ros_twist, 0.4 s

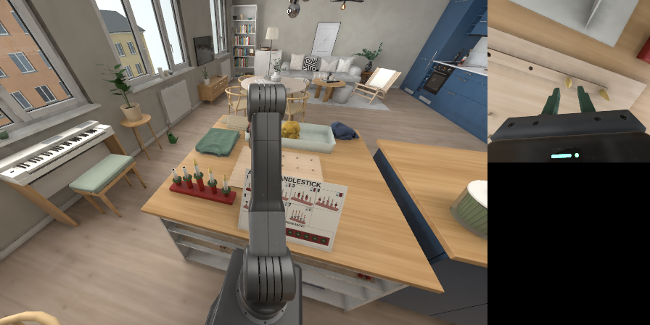R 600 74 89, 0 0 -100, -43 90 0, 34. Base. Head 15 40. Camera -85 22 755, 74 19 -65, 25 -97 0

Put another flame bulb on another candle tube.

twist: {linear: {x: -0.002, y: -0.007, z: -0.098}, angular: {x: 0.00, y: 0.00, z: 0.00}}
gripper: {position: 0.034}
cmd_vel: {linear: {x: 0.000, y: 0.000}, angular: {z: 0.000}}
head: {pan: 0.00, tilt: 0.00}
